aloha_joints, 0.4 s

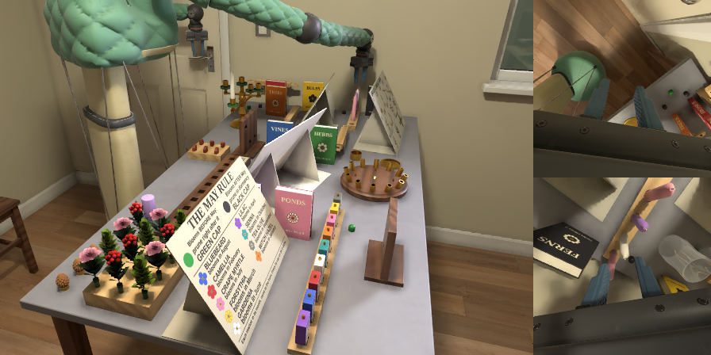R joints 64 31 -66 44 -112 81 -65, 1009 -435 202, 0 0 -100, -97 25 0, 36. L joints 41 64 -62 133 63 -90 -54, 525 282 292, 0 0 -100, 89 -45 1, 36. Torso joints 938. Base. Camera -764 -1639 750, 60 64 -47, 73 -68 0
[0.720, 1.116, -1.090, 2.313, 1.102, -1.568, -0.934, 0.33, 1.118, 0.540, -1.149, 0.774, -1.963, 1.406, -1.131, 0.33, 0.938, 0.000, 0.000, 0.000]

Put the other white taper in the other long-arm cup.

[0.720, 1.116, -1.090, 2.312, 1.103, -1.568, -0.935, 0.33, 1.097, 0.519, -1.157, 0.735, -1.967, 1.367, -1.145, 0.33, 0.938, 0.000, 0.000, 0.000]
